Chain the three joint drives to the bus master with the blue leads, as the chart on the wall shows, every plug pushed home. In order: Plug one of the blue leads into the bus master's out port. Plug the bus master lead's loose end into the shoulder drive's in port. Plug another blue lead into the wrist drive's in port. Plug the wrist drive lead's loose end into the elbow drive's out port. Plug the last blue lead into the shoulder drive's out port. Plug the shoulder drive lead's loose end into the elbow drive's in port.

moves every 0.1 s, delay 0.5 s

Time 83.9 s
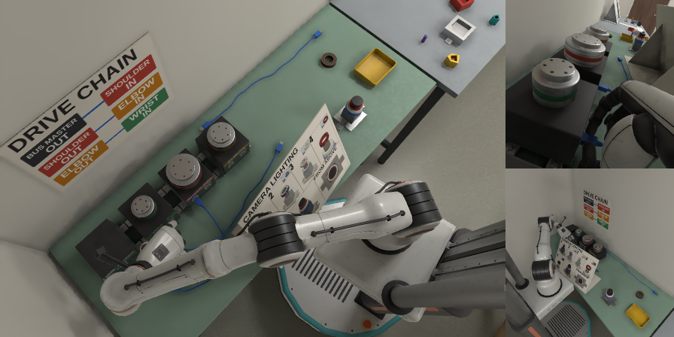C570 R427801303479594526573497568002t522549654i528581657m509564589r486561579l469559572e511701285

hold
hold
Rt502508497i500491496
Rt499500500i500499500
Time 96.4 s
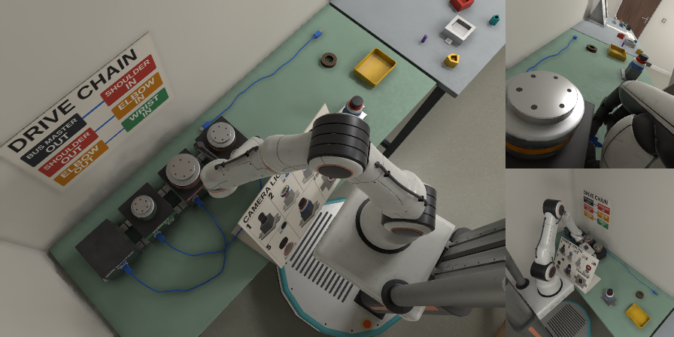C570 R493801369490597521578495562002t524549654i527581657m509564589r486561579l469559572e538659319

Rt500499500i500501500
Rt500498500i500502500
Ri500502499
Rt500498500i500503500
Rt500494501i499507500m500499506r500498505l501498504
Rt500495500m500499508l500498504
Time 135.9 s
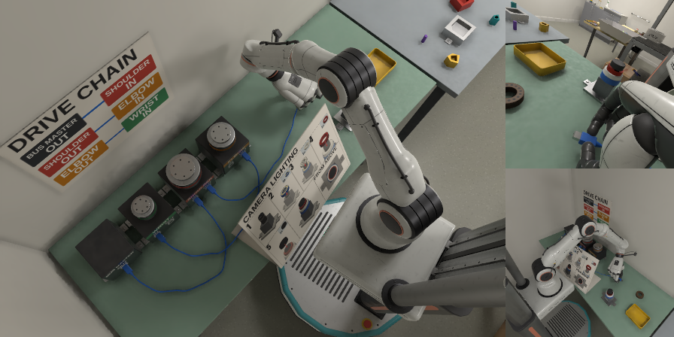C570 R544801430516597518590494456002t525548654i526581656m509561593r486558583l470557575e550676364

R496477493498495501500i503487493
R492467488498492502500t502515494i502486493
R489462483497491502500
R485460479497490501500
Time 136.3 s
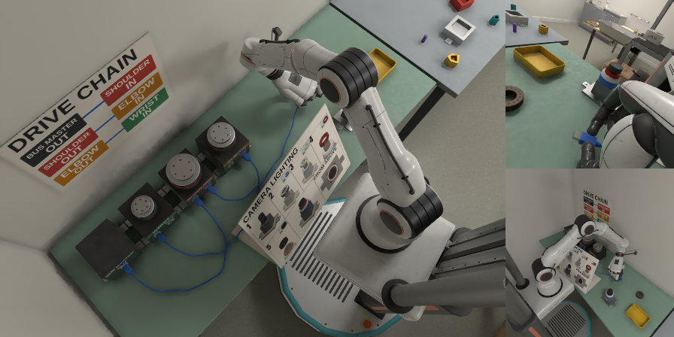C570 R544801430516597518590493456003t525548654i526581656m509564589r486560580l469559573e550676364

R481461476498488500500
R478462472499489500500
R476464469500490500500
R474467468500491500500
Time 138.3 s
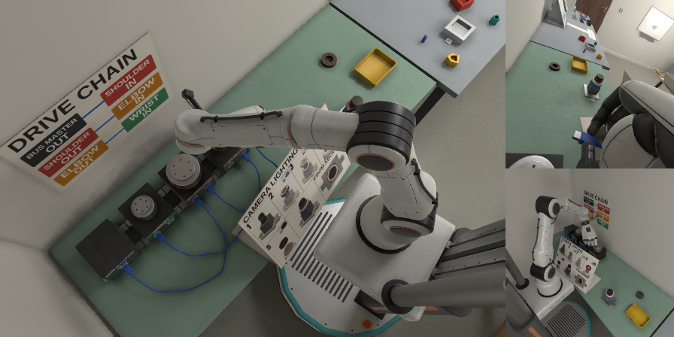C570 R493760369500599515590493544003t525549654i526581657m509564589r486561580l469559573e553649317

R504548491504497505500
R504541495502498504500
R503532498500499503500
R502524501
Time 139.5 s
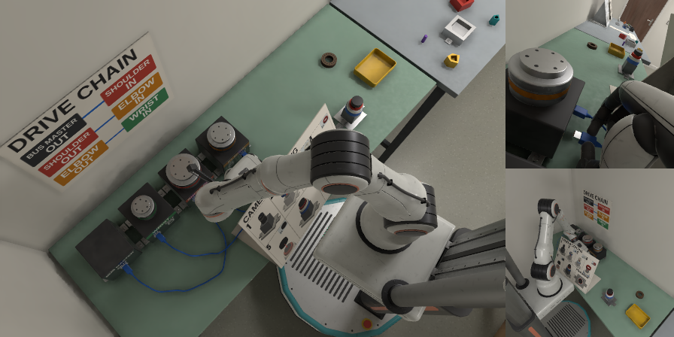C570 R488801354489597521575495566003t525549654i526581657m509564589r486561580l469559573e537659311

R502499501
hold
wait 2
R498500503500499500500
R495500505501498499500
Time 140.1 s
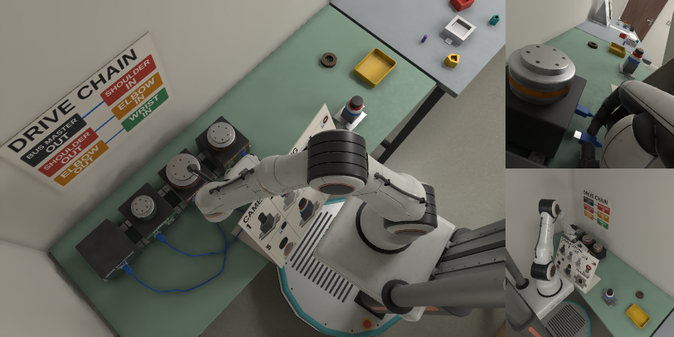C570 R489802355489597521575494566003t525549654i526581657m509564589r486561580l469559573e537660311

R495500505501498499500
R497499503
R498499502
R498499502
R498499503
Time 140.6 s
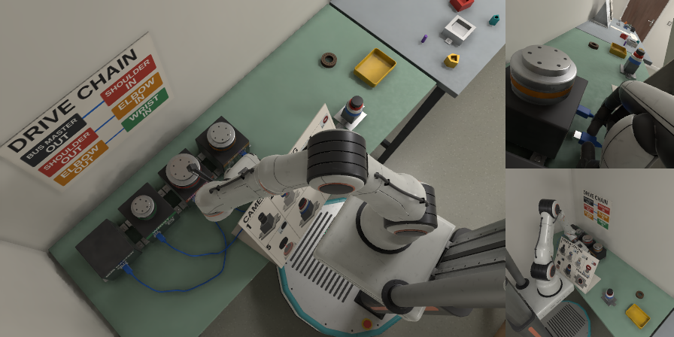C570 R487802356489597521574494567003t525549654i526581657m509564589r486561580l469559573e536660312

R498499503
hold
hold
hold
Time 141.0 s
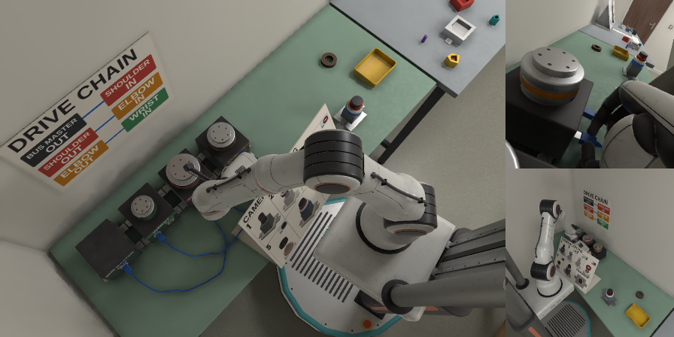C570 R486802357490597521574493567003t525549654i526581657m509564589r486561580l469559573e535661312

R498499504t502516492i503485492
R496499506
R495500507
R495500506
R495499506
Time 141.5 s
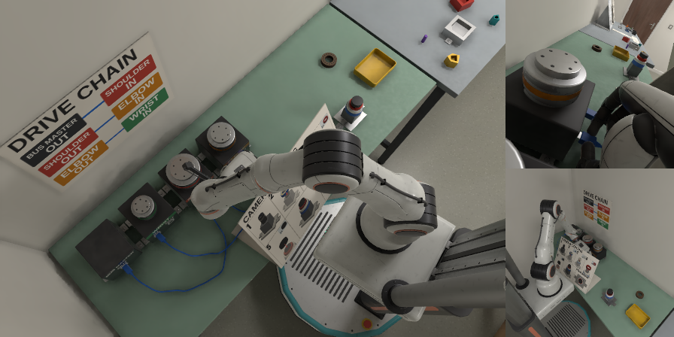C570 R485802358490597522574493567003t525549654i526581657m509564589r486561580l469559573e535661312

R494499506
hold
hold
hold
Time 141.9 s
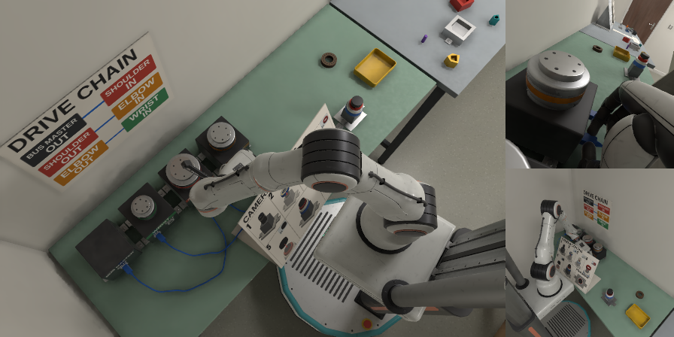C570 R484802359490597522574493567002t523549654i526582657m509564589r486561580l469559573e534662313

hold
R499500501t506516493i503484492
R502500499
R503500498
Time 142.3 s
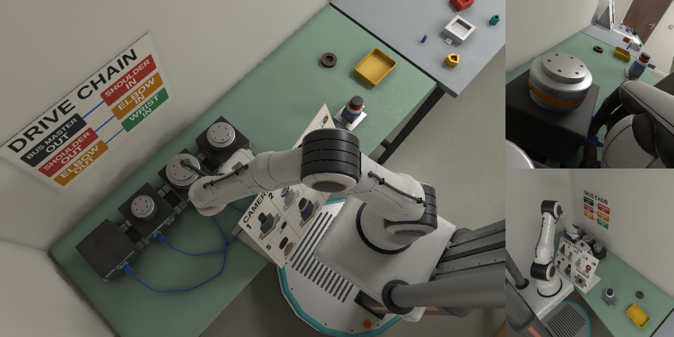C570 R484801360490597522574493567002t522549654i526582657m509564589r486561580l469559573e534662313

R503500499
R503500499
hold
hold
hold
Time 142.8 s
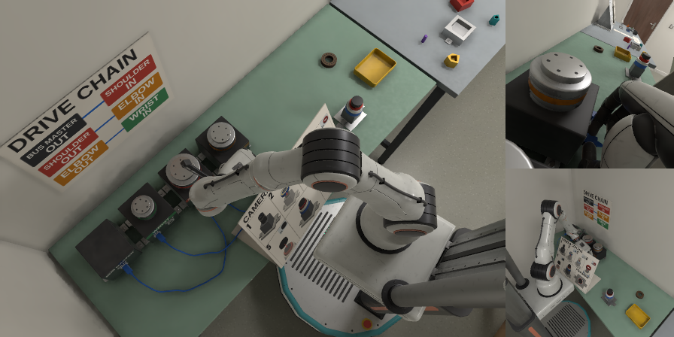C570 R484801359489597522574493567002t524549654i526581657m509564589r486561580l469559573e535662313

Rt502508496i502492496
Rt499500500i500499500
Rt500499500i500501500
Rt500498500i499502500
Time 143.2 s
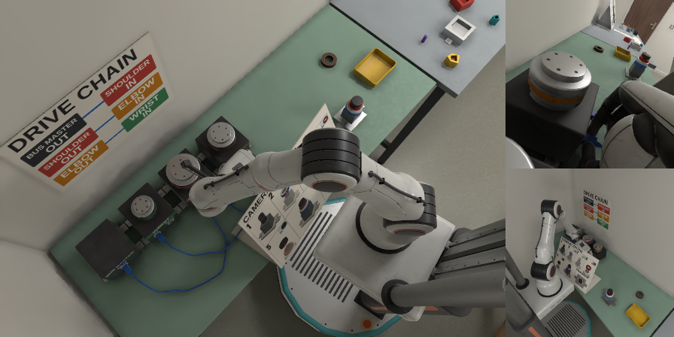C570 R484802359489597521573493567003t524549654i526581657m509564589r486561580l469559573e535662313

Rt500498500i500502500
Ri500502500
hold
Ri499502500
R503500499500499500500t500501500
R507500495501498498500
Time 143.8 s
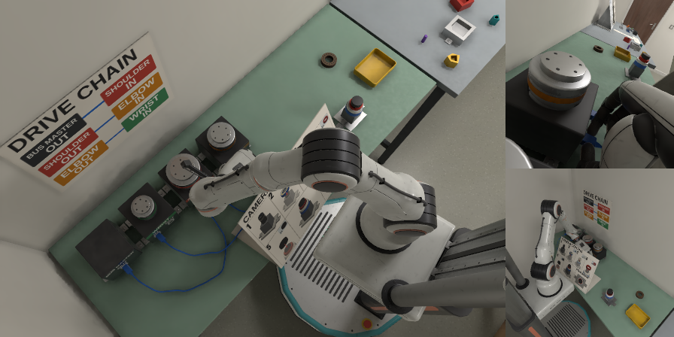C570 R484802359490597521574493567006t524546654i525583657m509564589r486561580l469559573e535662313

R510500492501497497500
R510501491501497497500i500502500
R508501493501498497500i500501500
R504500497t500501500i500501500m500498507r500499502l501497503
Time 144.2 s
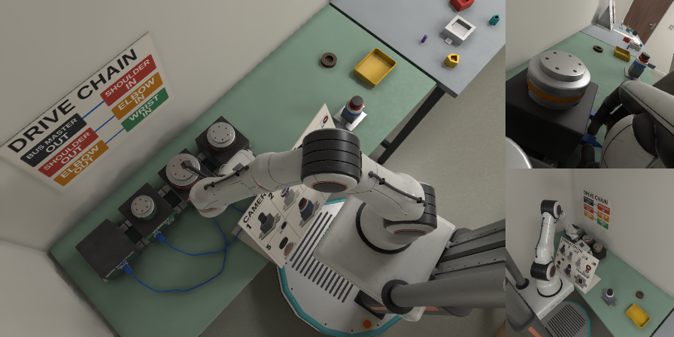C570 R484802359490597522574493567007t524545654i525584657m509564589r486561580l469559573e535662313

Rm500499508r500497509l501497508
Rm500500508r500498506l500499506
Rt500505500i501495500m499500511r500498511l501499509
R501499500r500499507
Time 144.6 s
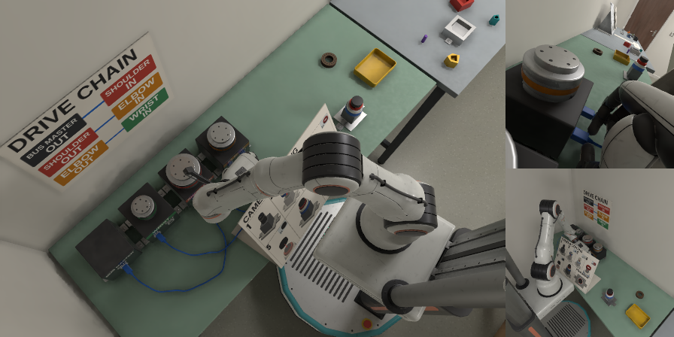C570 R488802355493597523570489570007t524546654i525586657m509564589r486561580l469559573e534661310

Rt500504500i501494499
Rt500503500i500494499
Ri500495500
Rt500503500i500495500
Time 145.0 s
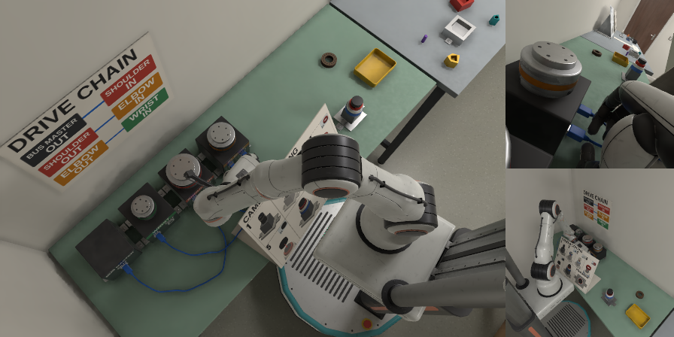C570 R488802355494597523570488570006t524547655i525586657m509563598r486558587l469556579e534662310

Rt500504500i501495500
Rt500499500i500500499
Rt501505497i501494496m500500499r500500499l500500498
Rt501511494i502488493m500500495r500500496l501500496
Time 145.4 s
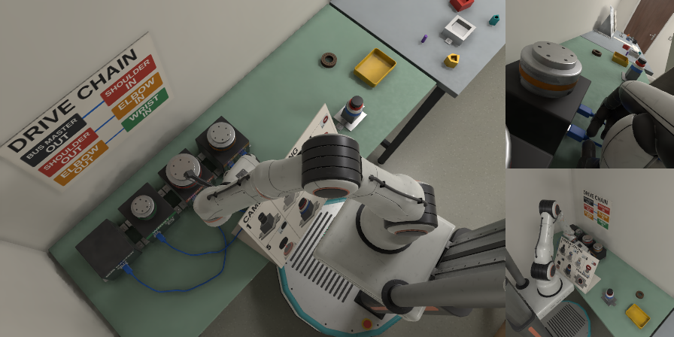C570 R488802355494597523570488570000t524553655i526579657m508562605r486557594l470555585e534662310

Rt502516493i503484492
Rt502515493m500500495r500500496l501501496
Rt501511494i502489494m500500496r500500496l501501496
R499500502t501509496i502492496m500500496r500500496
R498500503t501506497i501494497m500500496r500501496l500501497
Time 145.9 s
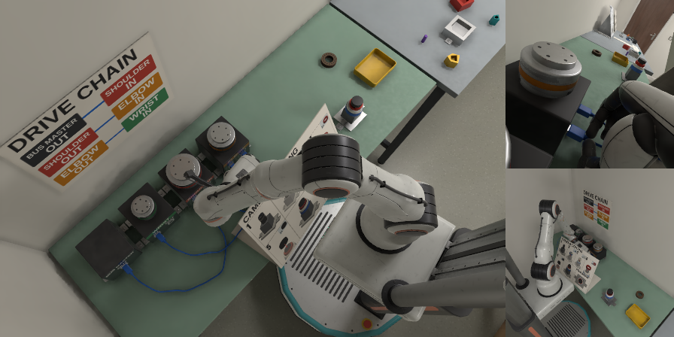C570 R488802355494597523570488570000t525554654i526577656m509562604r486557593l470555584e534662310

R496500504t501504498i501496498m500500498r499502498l499501499
R495500506m500500501r499501501l500500501
R494500507
R494500506m500500503r500500502l501500502
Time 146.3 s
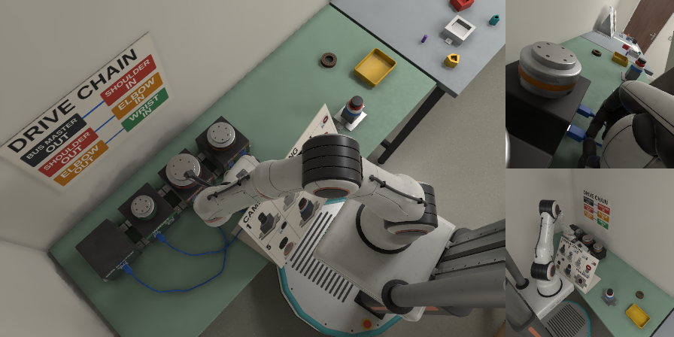C570 R488802355494597523570488570000t524555654i526575656m509562598r486557587l470556578e534662310

R495500506r500500502
R496500506m500500502
R496500506l500499501
R496500506
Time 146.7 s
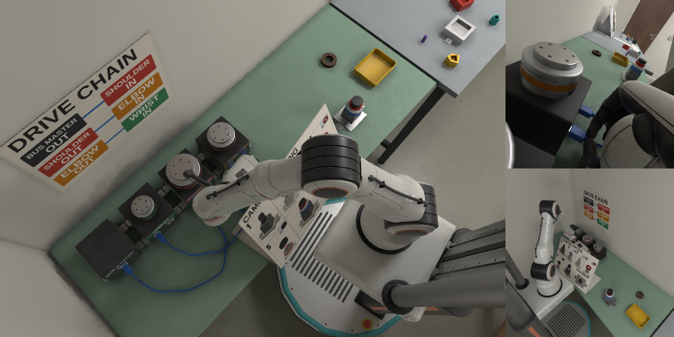C570 R488802356494597523570487570000t523555654i527576657m509562596r486558586l469557578e534662311

hold
R496501504
R497501502
R498500501
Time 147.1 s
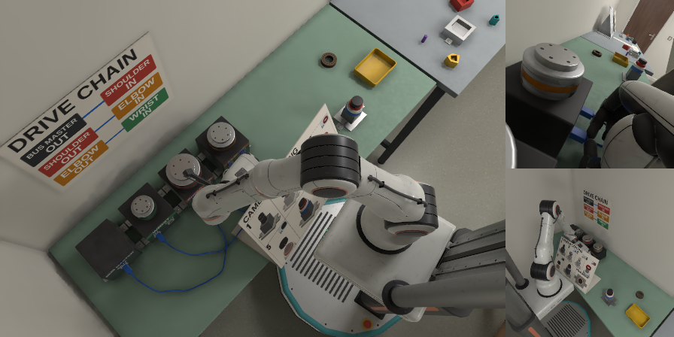C570 R488802356494597523570488570000t522555654i527576657m509562599r486558588l470557579e534662311

R499500501t503506498i501493497m500500499r500500499l501501499
R500500501t502504499i500495498
hold
hold
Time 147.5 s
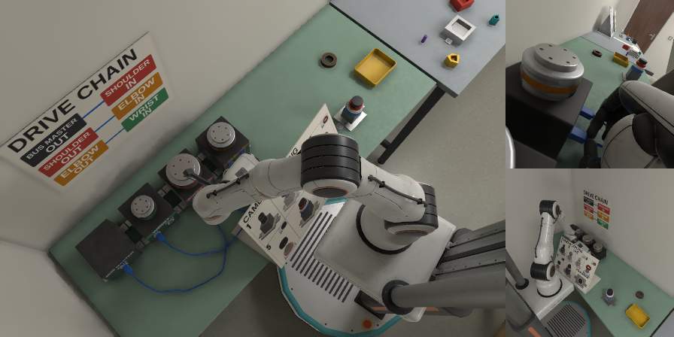C570 R488802356494597523570488570000t522555654i527576657m509562599r486558588l469556580e534662311

Ri501496498m500500502r500500501l500500501
Rt502500499i500501499m500500503r500500503l500500502
Rt502497500i500505500m500501505l501498504
Rt502496500i499506500m500500503r500500503l501498504
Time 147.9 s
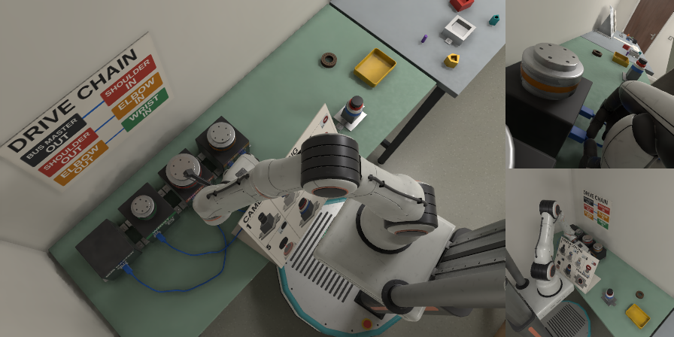C570 R488802356494597523570488570000t523554654i526576657m509562598r486558587l470557579e534662311

Ri499506500m500500503r500500503l500500503
Rt501497501i499504500m500500503r500500503l500500502
Ri500501500r500499502
Rt501498501
R501499500
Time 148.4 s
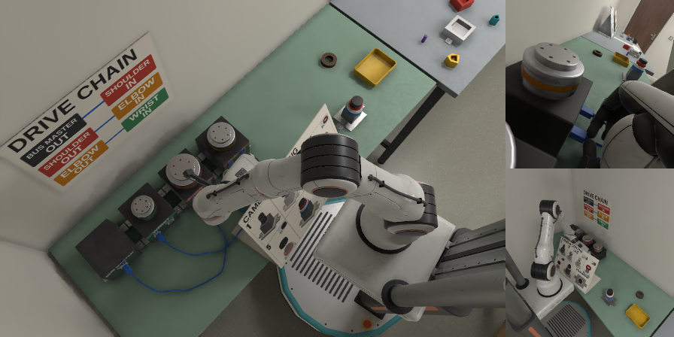C570 R488803356494597523570488570000t524552654i526581657m509562602r486558591l470555583e534662311

hold
R502492499
R502481497499500499500
R499470491499502498500t501500500
